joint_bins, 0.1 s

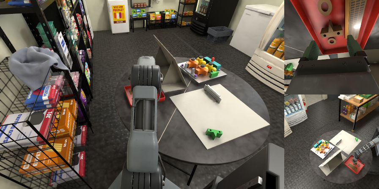R joints 57 46 70 0 64 69, 366 -478 90, 0 0 -100, 80 -59 0, 81. Torso joints 380. Base. Head -54 43. Camera -12 99 673, 43 -60 -68, -81 -58 0

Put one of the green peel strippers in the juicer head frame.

128 128 128 128 128 128 221 128 128 128 128 128 128
